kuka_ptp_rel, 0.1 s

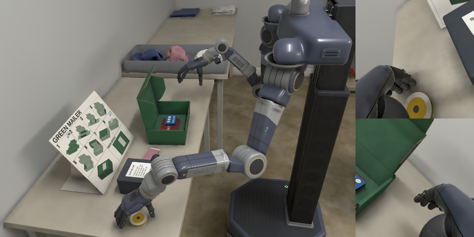R joints 46 14 -37 122 24 -82 -12, 475 -205 139, 26 6 -96, 93 25 26, 96, tips 15 -9 124, 21 101 126, 4 103 126, -13 104 121, -28 103 103. L joints 56 40 -23 65 26 -67 -18, 528 541 16, -1 0 -100, -96 -29 1, 84, tips 15 3 125, 21 -96 126, 4 -96 125, -12 -97 122, -28 -96 107. Torso joints 544. Base. Camera 205 1098 812, 22 -80 -56, -97 -21 -8

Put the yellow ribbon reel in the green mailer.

L: GRIP(79.1)
L: SET_thumb({thumb_x -0.1, thumb_y -3.0, thumb_z 0.0})
L: SET_index({index_x 0.0, index_y 3.1, index_z 0.0})
L: SET_middle({middle_x 0.0, middle_y 4.1, middle_z 0.0})
L: SET_ring({ring_x -0.1, ring_y 3.9, ring_z 0.0})
L: SET_little({little_x 0.3, little_y 5.5, little_z 2.3})
